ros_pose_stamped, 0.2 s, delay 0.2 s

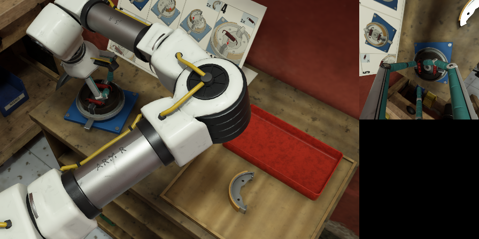R 552 -34 93, 40 5 -91, -86 37 -36, 66, tips 0 -15 199, 17 10 200, -71 41 200. Base. Camera 43 -523 858, 52 28 -81, 47 -88 0
pose: {position: {x: 0.5520, y: -0.0341, z: 0.0928}, orientation: {x: -0.553, y: 0.807, z: -0.094, w: 0.185}}
gripper: {position: 0.0657}
thumb: {thumb_x: 0.0000, thumb_y: -0.0155, thumb_z: 0.1990}
index: {index_x: 0.0170, index_y: 0.0099, index_z: 0.1995}
middle: {middle_x: -0.0714, middle_y: 0.0414, middle_z: 0.2000}
base: {forward: 0.0000, left: 0.0000, turn_left: 0.000}

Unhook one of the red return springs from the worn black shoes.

pose: {position: {x: 0.5611, y: -0.0323, z: 0.0861}, orientation: {x: -0.571, y: 0.812, z: -0.050, w: 0.105}}
index: {index_x: 0.0172, index_y: 0.0099, index_z: 0.1995}
middle: {middle_x: -0.0714, middle_y: 0.0414, middle_z: 0.2001}
base: {forward: 0.0000, left: 0.0001, turn_left: 0.000}
